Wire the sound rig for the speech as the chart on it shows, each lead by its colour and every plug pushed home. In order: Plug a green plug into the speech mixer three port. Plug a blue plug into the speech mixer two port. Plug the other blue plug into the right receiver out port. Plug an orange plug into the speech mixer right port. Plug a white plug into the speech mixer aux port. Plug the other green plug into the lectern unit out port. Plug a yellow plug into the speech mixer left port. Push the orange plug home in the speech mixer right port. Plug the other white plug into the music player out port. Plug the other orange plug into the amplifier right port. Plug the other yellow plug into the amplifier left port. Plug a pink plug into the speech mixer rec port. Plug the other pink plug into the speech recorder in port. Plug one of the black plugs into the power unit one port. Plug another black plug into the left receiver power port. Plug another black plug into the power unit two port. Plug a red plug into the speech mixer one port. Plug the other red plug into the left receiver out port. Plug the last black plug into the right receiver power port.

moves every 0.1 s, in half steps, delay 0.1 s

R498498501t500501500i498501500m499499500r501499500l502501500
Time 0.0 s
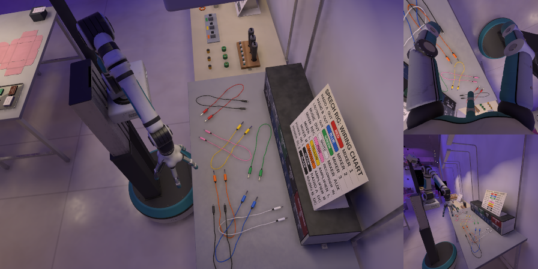C557 R438765378500600501477499597158t500410647i585472647m553573647r447573647l415472647e394638444

Rt500502500i495502501m497496501r503496501l505502501
Rt500523507i486505505m491488505r509488505l514505505
R501500502t500523506i486505504m491488504r509488504l514505504
Rt500523506i486505504m491488504r509488504l514505504
Rt500524503i486504503m491488503r509488503l514504503
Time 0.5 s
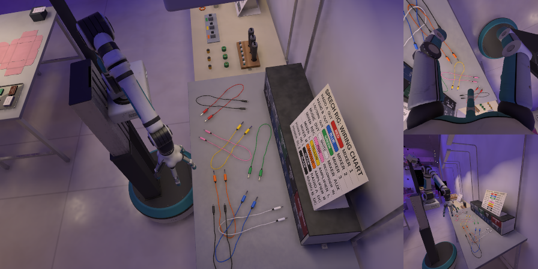C557 R438765378500600501477499597138t500427652i575476650m547564650r453564650l425476650e394638444

Rt500524501i485504502m491488502r509488502l515504502
Rt500524499i485504501m491488501r509488501l515504501
Rt500517499i486505501m491488501r509488501l514505501
Rt500513497i486505500m491488500r509488500l514505500
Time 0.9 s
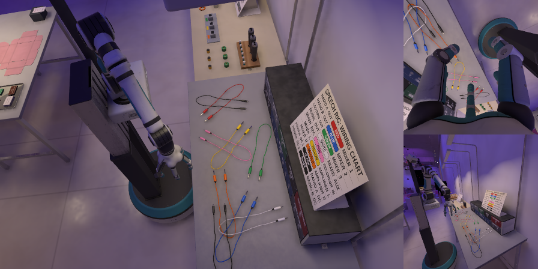C557 R438765378500600501477499597092t500458654i556481653m535549653r465549653l444481653e394638444

Rt500510496i486505499m491488499r509488499l514505499
Rt500508496i486505499m491488499r509488499l514505499
Rt500508495i486505498m491488498r509488498l514505498
Ri486504497m492488497r508488497l514504497
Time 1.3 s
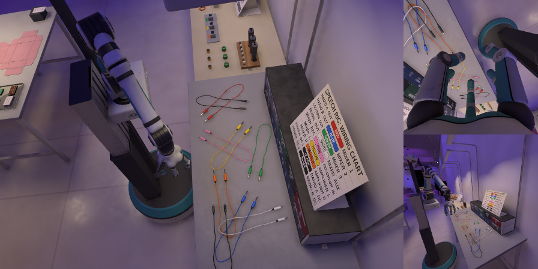C557 R438765378500600501477499597061t500470650i541487652m525535652r475535652l459487652e394638444

Ri487504497m492488497r508488497l514504497
Ri490503497m493490497r508488496l512504497
R499498503i493502497m493491497r508489495l511504497
Rm494491497r508489495l510503497
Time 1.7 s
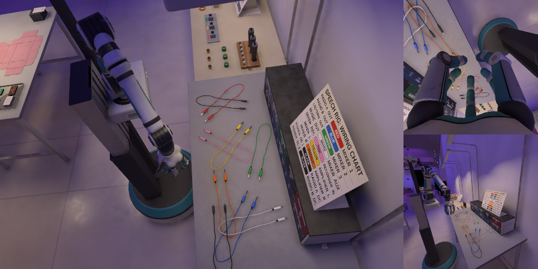C557 R438765378500600501477499597036t500475647i527491649m516522649r484521649l474492649e394638444

Rr508489494
R498498501r508490493
Rr507490493
Rm499500500r504495500
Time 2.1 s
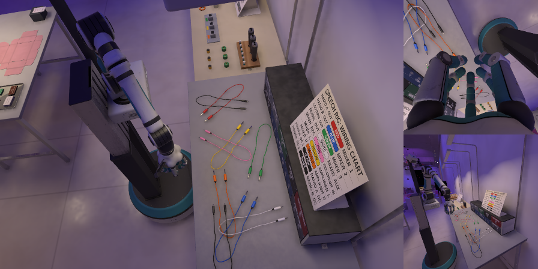C557 R438765378500600501477499597020t500475647i524492647m511515647r494509641l482494647e394638444

Rr507491492
Rr507491491
Rr507491491
Rr506491491
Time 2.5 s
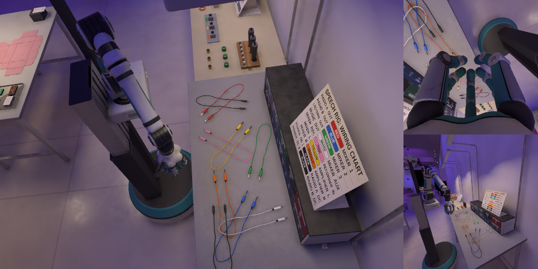C557 R438765378500600501477499597014t500475647i524492647m511515647r501499634l483494647e394638444

Rr506492490
Rr505492490
Rr505493489
Rr505493489
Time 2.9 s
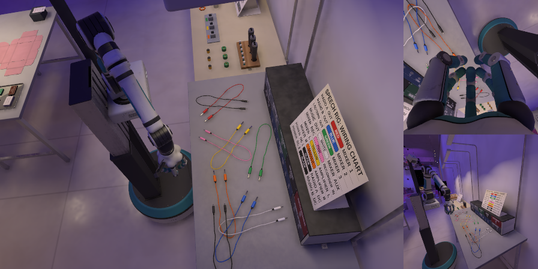C557 R438765378500600501477499597021t500475647i524492647m511515647r507490623l483494647e394638444

Rr505494489
Rr504495490
Rr502497492
Rr501498494
